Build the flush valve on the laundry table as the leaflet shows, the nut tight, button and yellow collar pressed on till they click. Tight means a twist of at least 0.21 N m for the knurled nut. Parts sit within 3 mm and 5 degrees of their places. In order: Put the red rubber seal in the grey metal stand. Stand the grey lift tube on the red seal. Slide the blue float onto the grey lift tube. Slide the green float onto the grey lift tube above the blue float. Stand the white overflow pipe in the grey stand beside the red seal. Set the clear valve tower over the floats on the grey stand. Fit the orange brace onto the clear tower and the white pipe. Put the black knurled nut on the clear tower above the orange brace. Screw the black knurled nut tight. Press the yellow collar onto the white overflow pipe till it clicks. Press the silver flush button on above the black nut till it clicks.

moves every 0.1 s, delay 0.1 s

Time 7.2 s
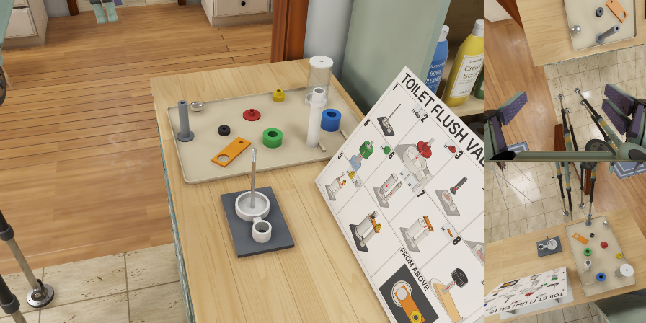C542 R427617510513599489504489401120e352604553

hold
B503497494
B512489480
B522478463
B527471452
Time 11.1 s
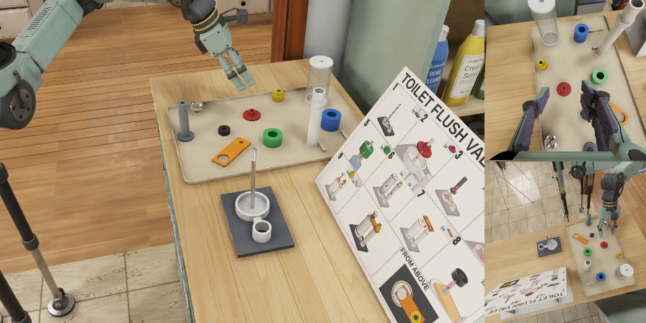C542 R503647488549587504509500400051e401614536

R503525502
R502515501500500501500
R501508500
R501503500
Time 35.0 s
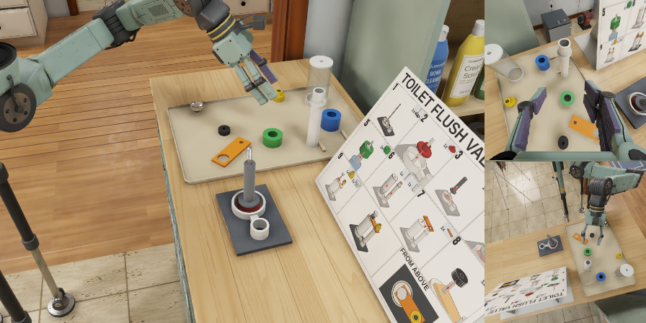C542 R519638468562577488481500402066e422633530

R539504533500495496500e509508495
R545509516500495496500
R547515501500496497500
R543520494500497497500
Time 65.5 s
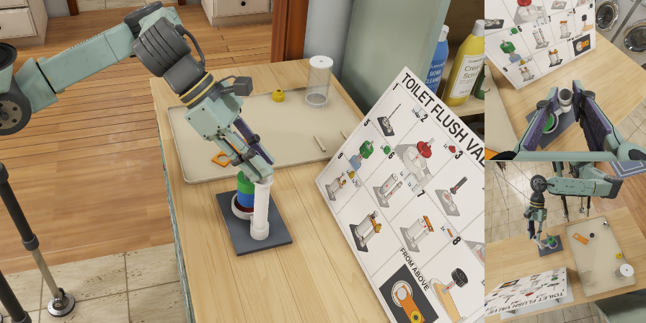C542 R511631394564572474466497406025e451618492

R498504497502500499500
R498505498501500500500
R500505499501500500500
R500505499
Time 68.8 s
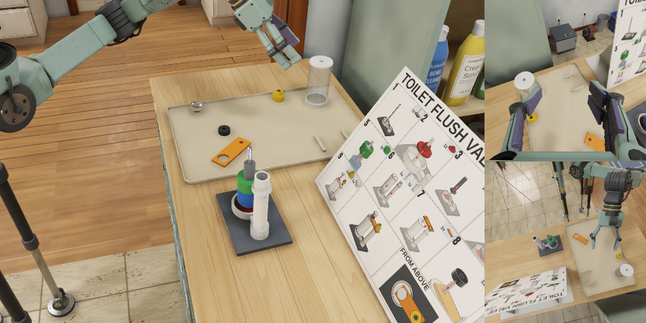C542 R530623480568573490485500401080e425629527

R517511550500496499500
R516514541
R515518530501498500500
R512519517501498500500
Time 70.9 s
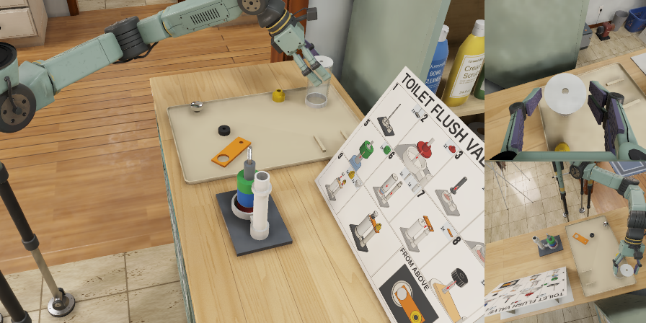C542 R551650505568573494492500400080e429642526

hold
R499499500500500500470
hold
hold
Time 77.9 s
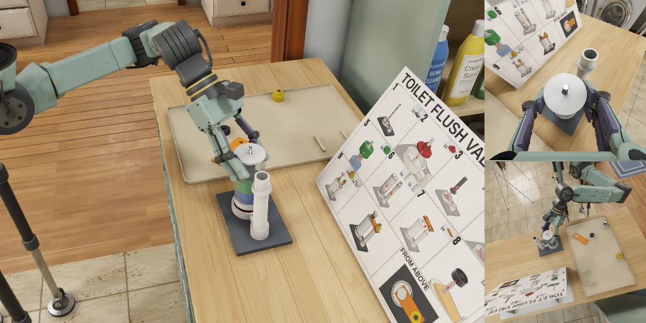C542 R506644409553573456436500423057e443637511

R500505500
R500506500
R500508500
R501500500
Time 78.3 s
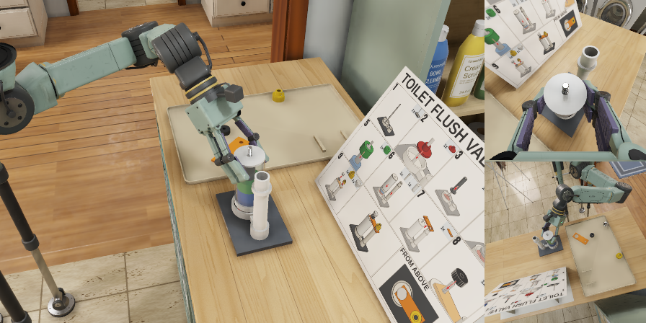C542 R506645409553572456436501423057e443638512

hold
hold
hold
hold
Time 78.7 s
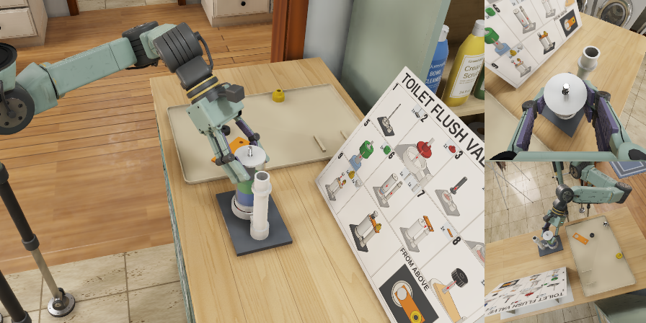C542 R507645409553573456436500423057e443638512

hold
R500499501
hold
R500499500
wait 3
R500500500499500501500
hold
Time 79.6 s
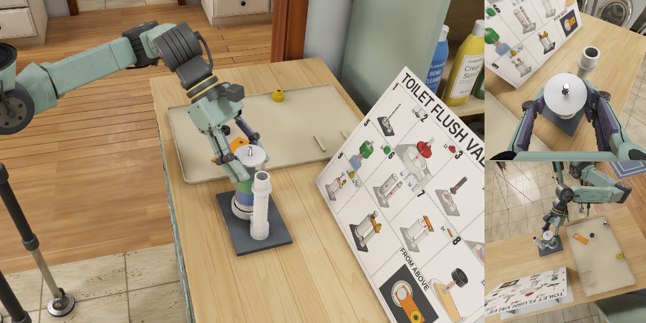C542 R507644409553573456436500423057e443638511

R500502500
R500503501
R500505501
R500507500
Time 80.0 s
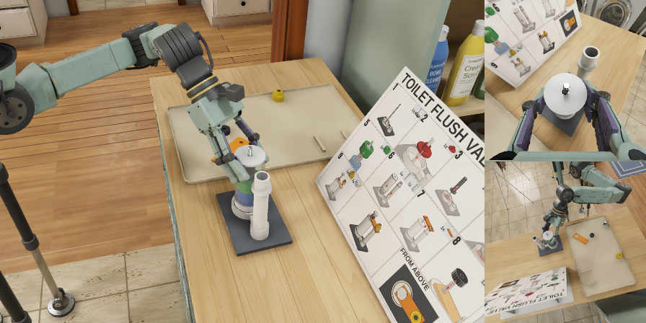C542 R506645409553572455436499423057e443638512

R501500500500500500500
R501500500500500501500
hold
hold
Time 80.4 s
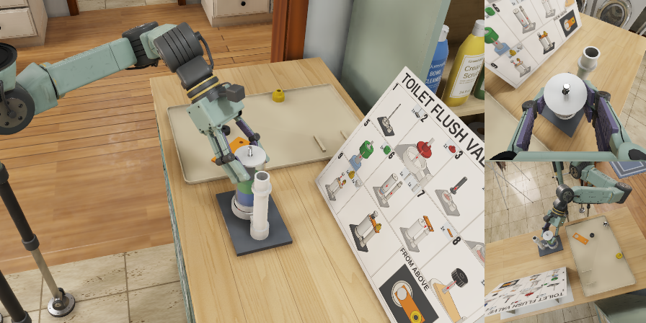C542 R507645409552572455436499423057e443638512

hold
hold
R500499501
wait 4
R500499500
hold
R500500500
R500502500
R500503500
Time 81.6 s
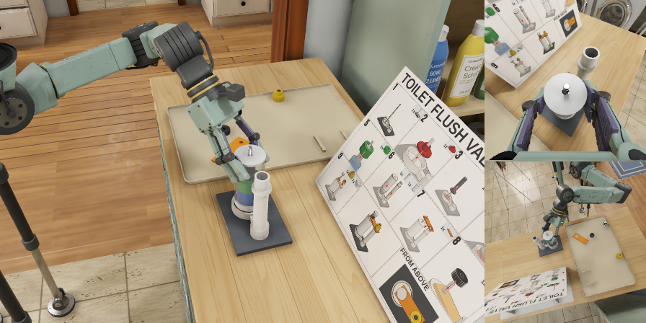C542 R507644409552573455436499423057e443638512

R500505500
R500507500
R500500500
hold
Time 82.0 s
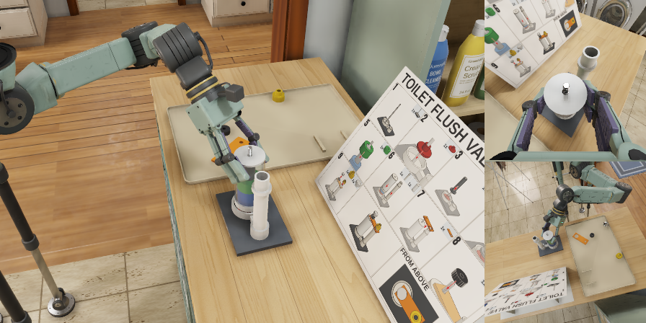C542 R506645409553572455436500423057e443638512

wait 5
R500499500
hold
hold
R500499500
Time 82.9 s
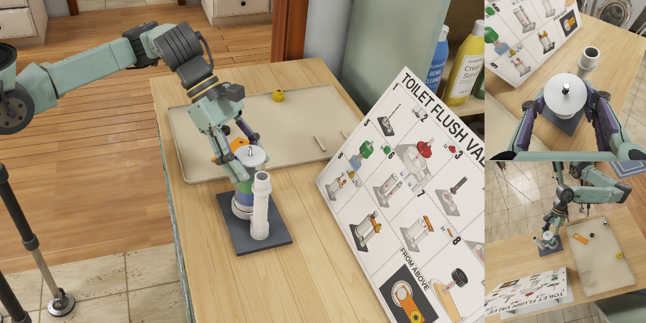C542 R507644409552573455436499423057e443638512

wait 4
R500500499
R500501499
R500502500
R500504500
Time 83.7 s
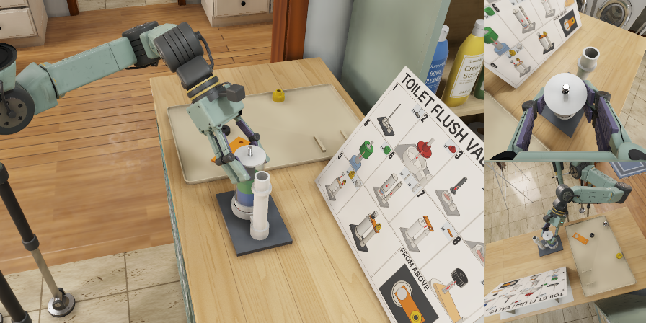C542 R507645408552573455436499423057e443638511

R500505500
R500505500
R500505500
R500504500
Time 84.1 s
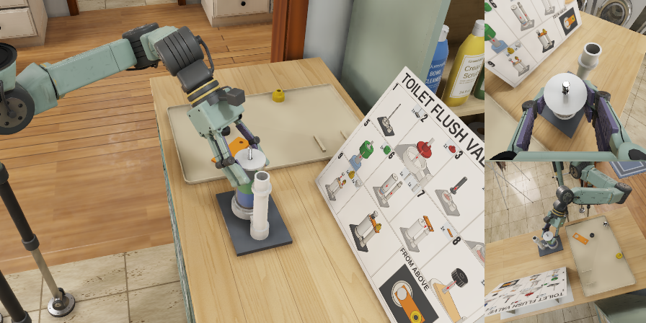C542 R507647408552573455436499423057e443639512

hold
hold
hold
R500500500500500501515
R500500500500500501510
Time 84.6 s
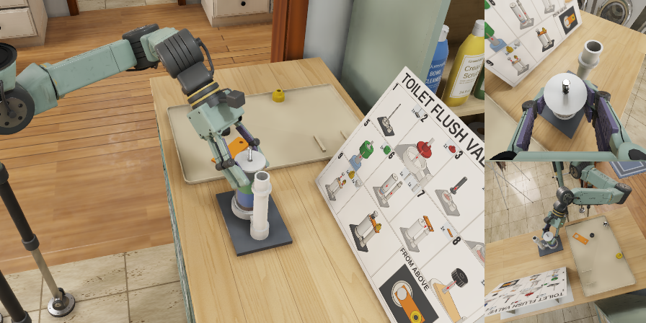C542 R507648408552573455436499423057e443640512

R500500500500500500500
hold
R497496503
R492490507
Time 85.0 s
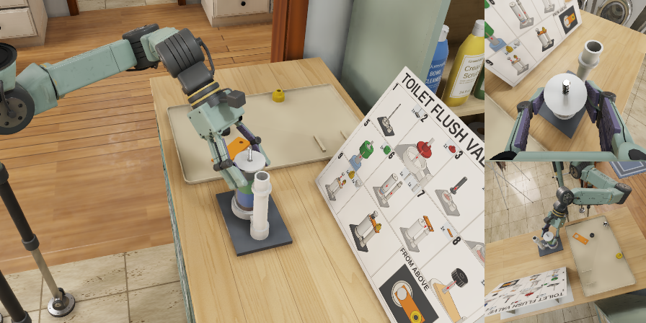C542 R507648408552573455436499423067e443640512

R487482511
R482475515
R482476517501503501489
R485482518502507503500
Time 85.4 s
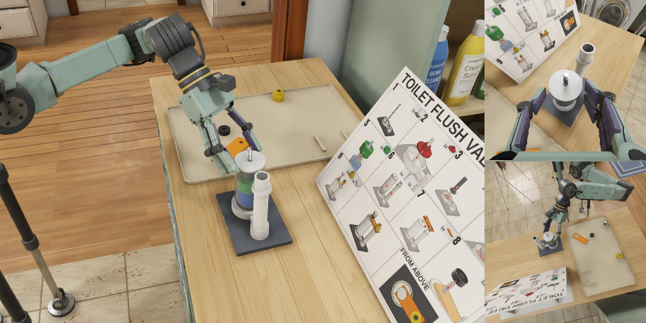C542 R503642412552573455436499423067e439637515

R490492519505513505500
R496502519508519506500
R500509520510524507500
R501512521511526508500
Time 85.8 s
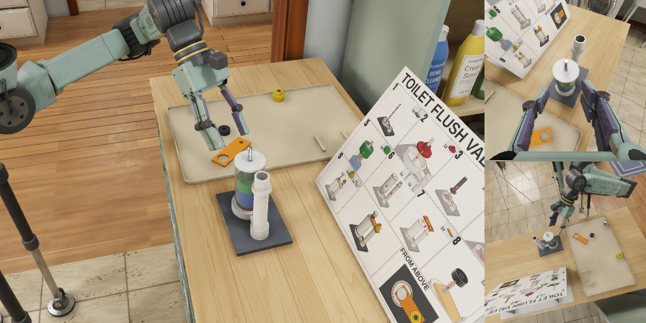C542 R496636421539579452423500436056e436636518

R500512521512526507500e510502490
R500512521513526505500
R500512521513526503500e505487493
R501512522514526502500e497471498
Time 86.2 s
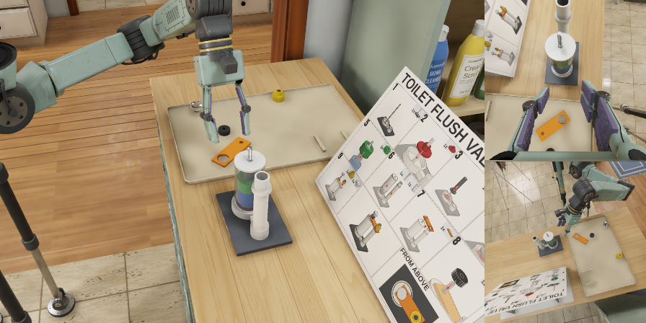C542 R497641430513589457404500471056e440636515

R501511523514525501500e493461499
R501511523514525500500e491460498
R501511523513525498500e493469497
R501511523513526497500e497482496
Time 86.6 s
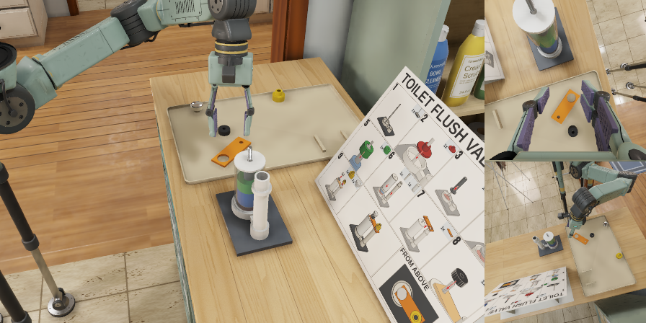C542 R497646440497597474400500509056e438622514

R502511522512526496500
R502510519511523495500e495491501
R501513517509520495500e492487503
R501518513507515496500e493495505
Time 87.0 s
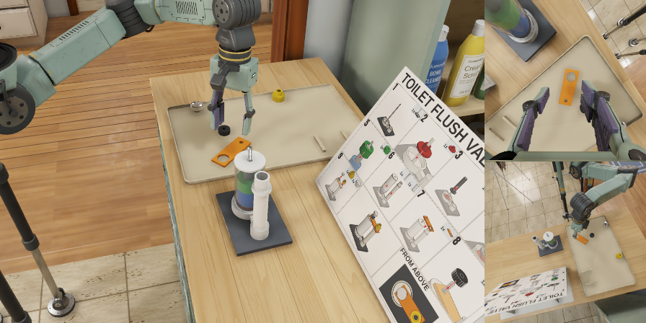C542 R498651449497600493411500545056e436616513

R501521508504509498500
R501518503502504499500
R500511501
R500505500
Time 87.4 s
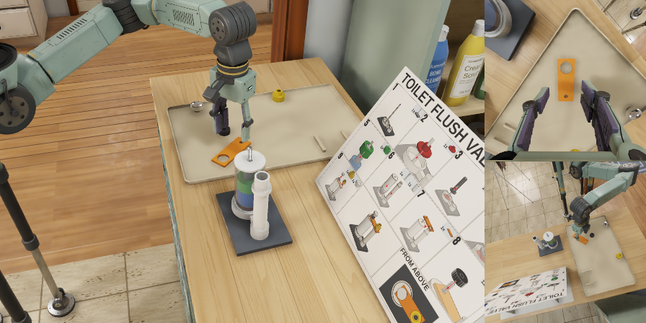C542 R498659453500600500419500559056e435616515

R500502500
hold
hold
hold
R499508501
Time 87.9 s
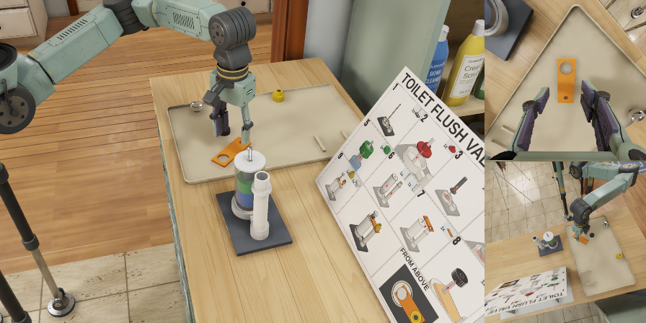C542 R498660453500600500419500558056e435617515

R499517501
R500521501500500499500
R500520500
R499515500
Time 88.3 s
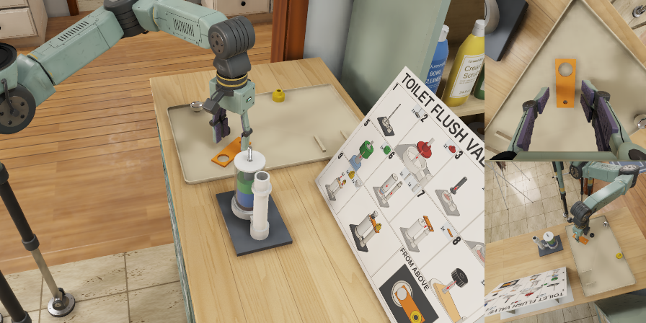C542 R498666454501600500419500558056e434620517

R500509500
R500505500
hold
hold
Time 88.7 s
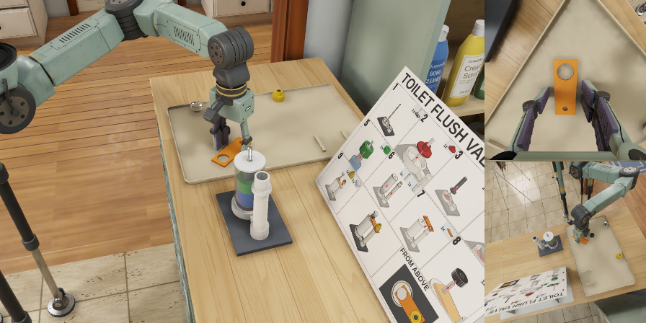C542 R498671454501600500419501558056e434622517

R500499500500500500473
hold
hold
hold
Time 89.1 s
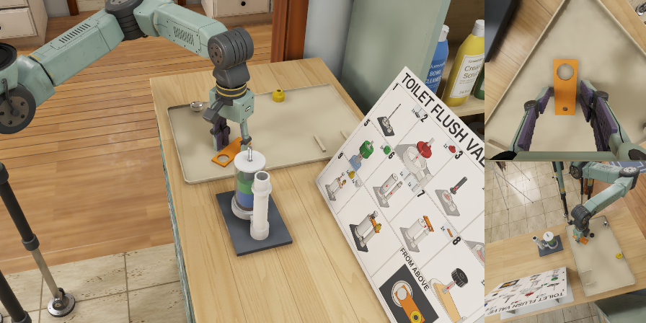C542 R498671454501600500419501558049e434622517

hold
hold
hold
hold
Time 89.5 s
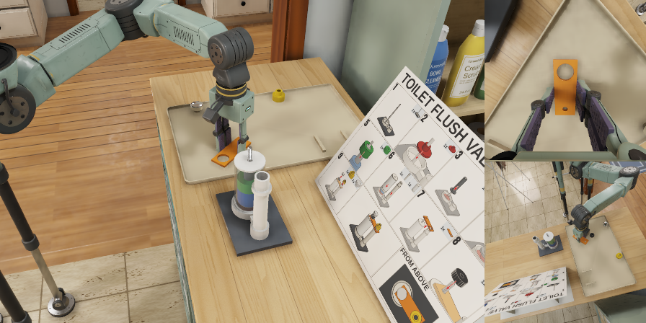C542 R498671454501600500419501558037e434622517

hold
hold
R500491499
R501480498500499500500
R502468493500495500500
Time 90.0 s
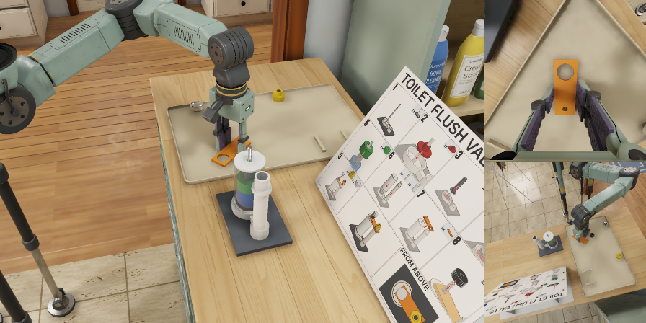C542 R498670453501600500419501558037e434621517

R503461487500491500500
R504457479500487500500
R505456474500484500500
R506457472501483500500
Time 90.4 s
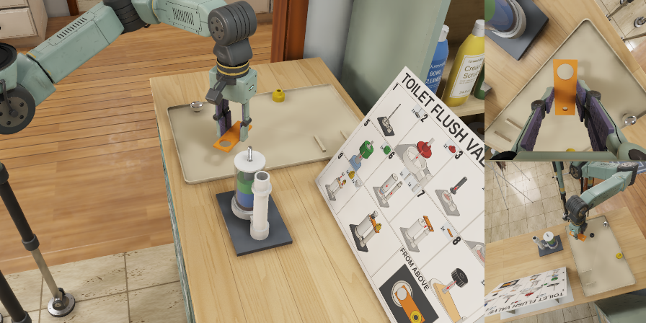C542 R499654448501600500412501548037e437613511

R506458472500483500500
R506459472500483500500
R506460472500482500500
R507464469500482500500
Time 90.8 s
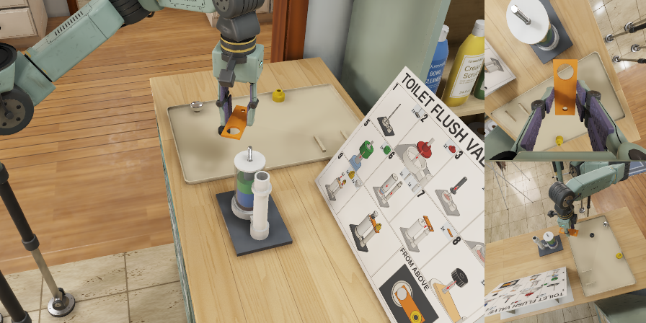C542 R501635436500600501403500524037e441602497

R507472466500483500500
R508480461500483499500
R510487457500483499500
R510494456501484499500
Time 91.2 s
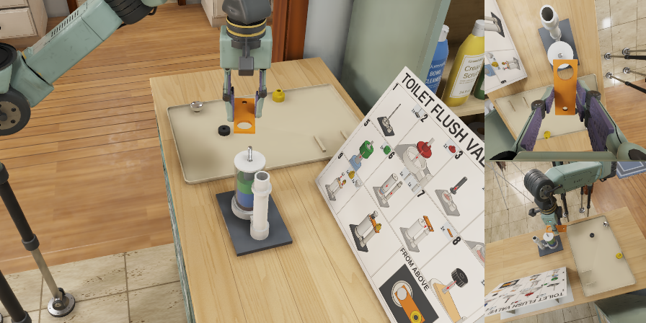C542 R504622421500600500400500497037e445594480

R510500457500484500500
R508509465500488499500
R506516476500492499500
R503516488499495499500
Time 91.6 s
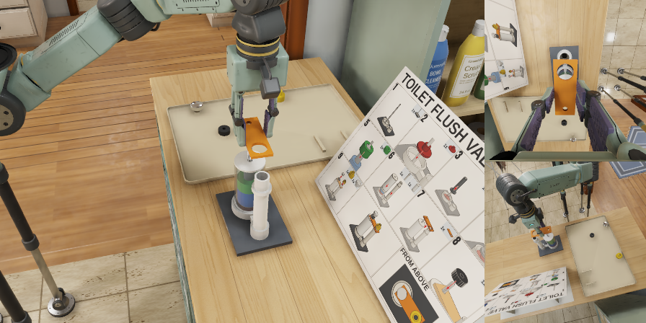C542 R508622403499600501403500475037e449594462

R501513495499498500500
R501507500
R500504500
hold
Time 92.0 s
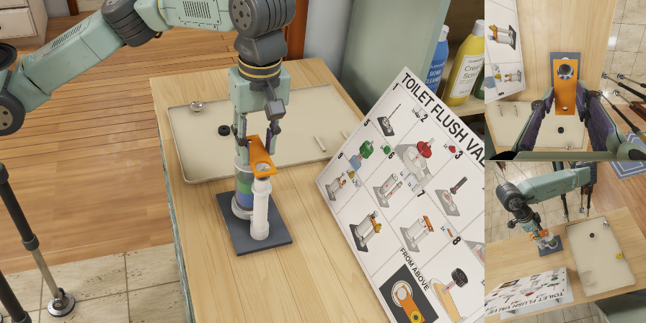C542 R509627400500600501404500471037e451597461

hold
hold
R500501500
R500502500501500499500
R500504500
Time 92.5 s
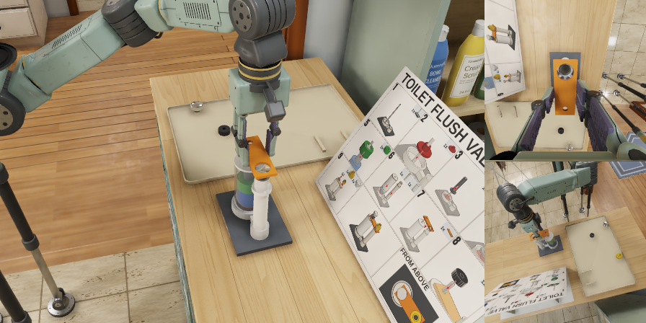C542 R509628400500600501404500471037e451597461

R499504500
R500505500
R500505500
R500505501
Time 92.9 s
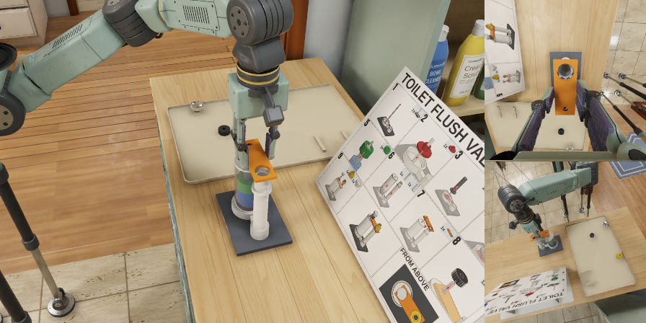C542 R509630400501600501404501471037e451597462

R500505501
R500505500
R500505500
R500505500
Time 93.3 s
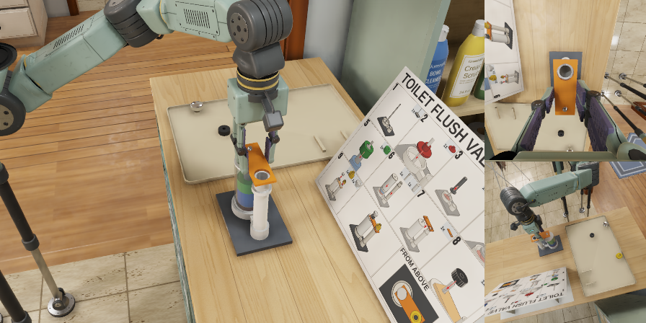C542 R509632400501600501404501471037e451598463

R500504500
R500504500
R500505500
R500505500
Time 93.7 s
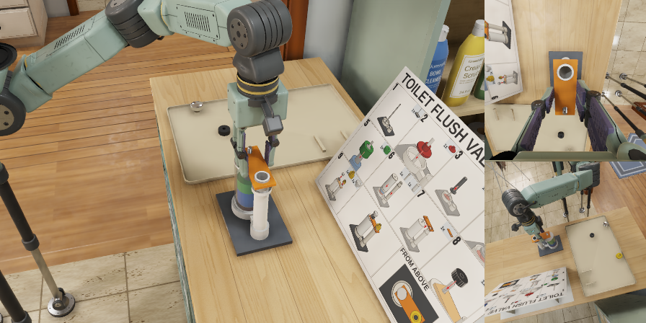C542 R509634400501600501404501471037e451599464

R500505500
R500505500
R500505500
R500504500
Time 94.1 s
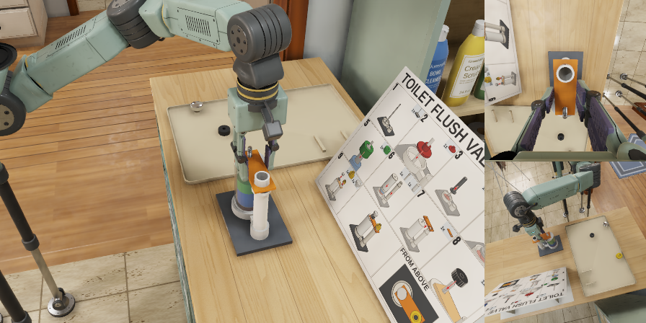C542 R509636400501600501404501471037e452600465

hold
hold
hold
R500500500500500500514
R500500500500500500509
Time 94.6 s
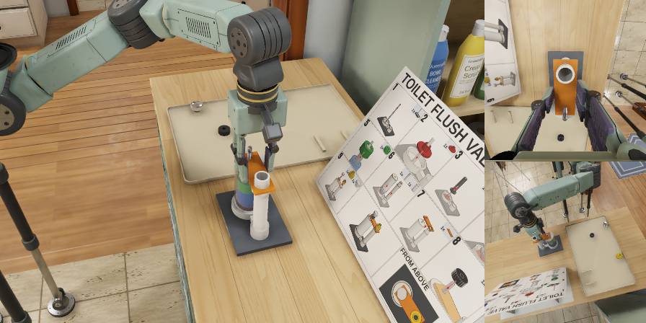C542 R509637400501600501404501471037e452600465

hold
hold
R500495500
R500486500
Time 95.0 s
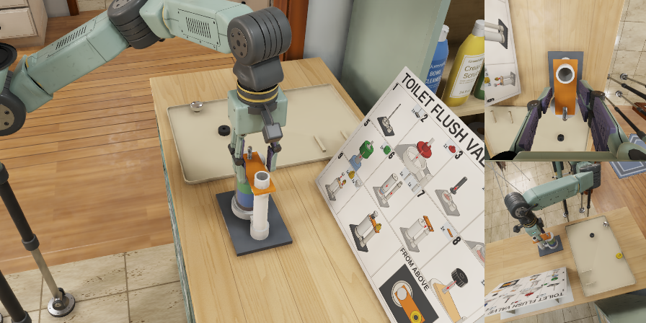C542 R509637400501600501404501471046e452600465

R499477503500499500500
R498472508500497500500
R496476519500494500500
R492486532500489500500
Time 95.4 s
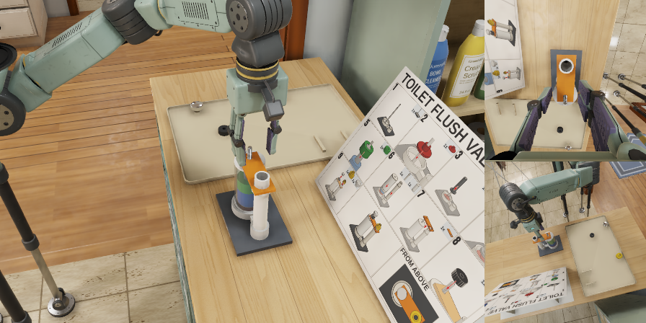C542 R508627402501600501405501468046e450597464

R490495542500485500500e491500540
R490499547500483500500
R490503547500482501500
R489505547500482501500
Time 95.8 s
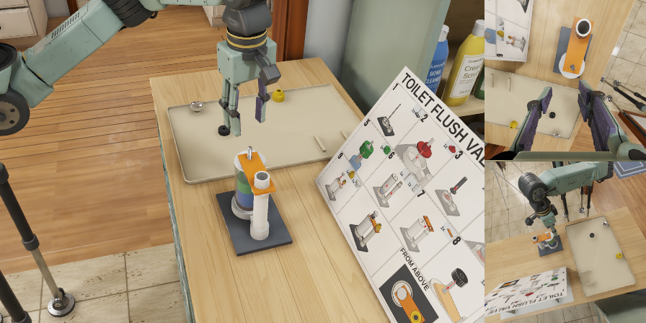C542 R504625421501600501415501447046e446595479

R489509546499482501500e484507542
R490514545500482500500e486515542
R490519543500482500500e485515538
R490523542500482501500e480511535
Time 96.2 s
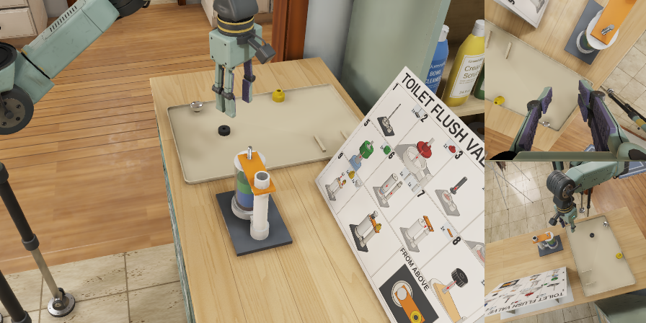C542 R500630440501600501432501426046e438597497

R491526541500483501500
R491528539500483501500
R491529540500482500500
R491528539500482500500
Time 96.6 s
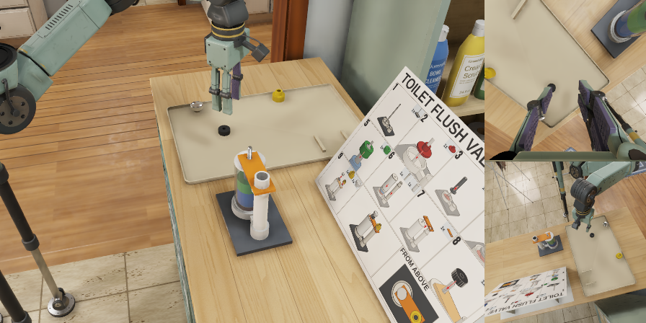C542 R495642458501600500454501411046e429602512

R492529532500485500500
R495531523500490500500
R497528515500494501500
R499519506500497501500
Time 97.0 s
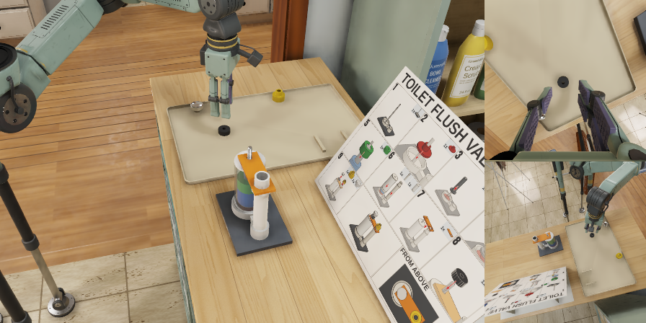C542 R493654471501600500473500404046e420607522

R499511502500499500500
R500505500
hold
hold
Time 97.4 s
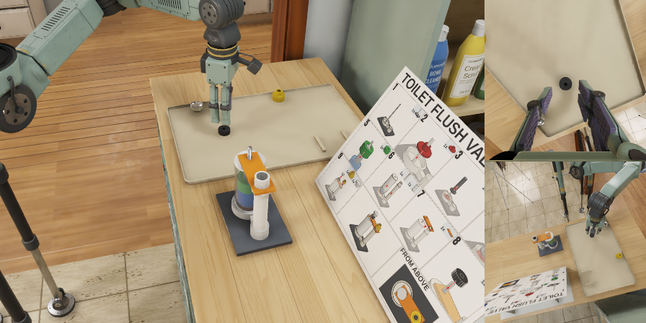C542 R492659472500600500474500403046e419610524

R500500500
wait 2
R499509500
R499518500
R499522500
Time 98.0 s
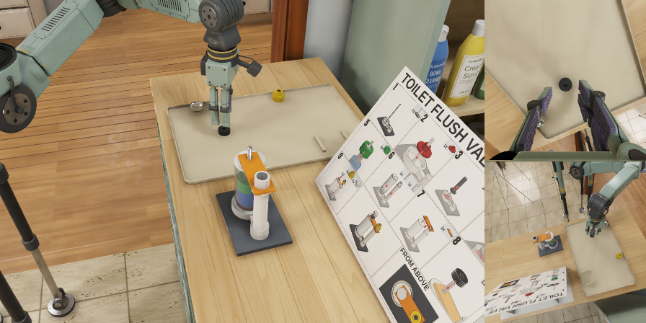C542 R492662472500600500474500403046e420610524

R500521500
R499517500500500501500
R500510500
R500505500
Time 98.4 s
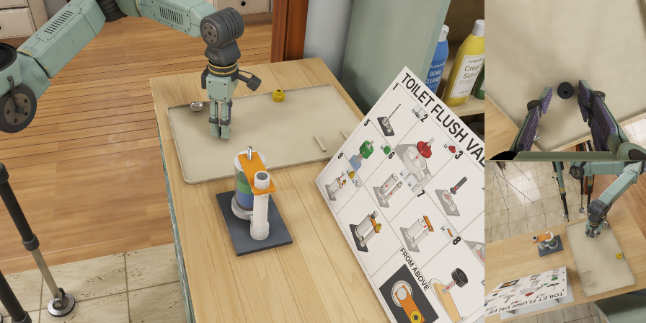C542 R492669472500600500474500403046e420614526

hold
R500500500
R500500500500500500475
hold
